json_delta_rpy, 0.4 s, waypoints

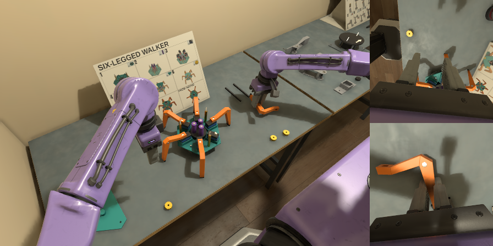R 520 -274 39, 3 6 -100, 28 96 7, 15. L 450 257 209, 0 0 -100, 100 -8 0, 44. Base. Camera 100 361 745, 54 -34 -77, -55 -83 -2

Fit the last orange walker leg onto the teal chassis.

{"right": {"position": {"x": 84.1, "y": 64.2, "z": 68.7}, "rotation": {"roll": 30.3, "pitch": 6.6, "yaw": -26.1}, "grip": 0.09}, "left": {"position": {"x": 36.6, "y": -124.0, "z": 34.6}, "rotation": {"roll": 0.1, "pitch": -0.1, "yaw": 32.6}}, "base": {"forward": -0.1, "left": 0.0, "turn_left": 0.0}}
